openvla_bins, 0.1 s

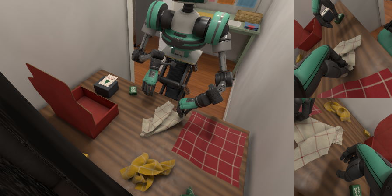R 31 -37 899, -5 72 70, -34 64 -68, 31, tips 15 24 125, 21 69 125, 4 69 126, -13 70 121, -28 72 109. L 205 83 828, -5 72 70, 89 35 -30, 0, tips 15 -37 126, 22 -50 125, 4 -51 127, -12 -47 122, -28 -49 109. Base. Camera 694, 4 -71 -70

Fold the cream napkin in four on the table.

131 129 129 128 129 129 80 128 128 128 128 128 128 128 128 128 128 128 128 128 128 128 130 128 127 129 127 126 0 128 128 128 128 128 128 128 128 128 128 128 128 128 128 128 128 128 128
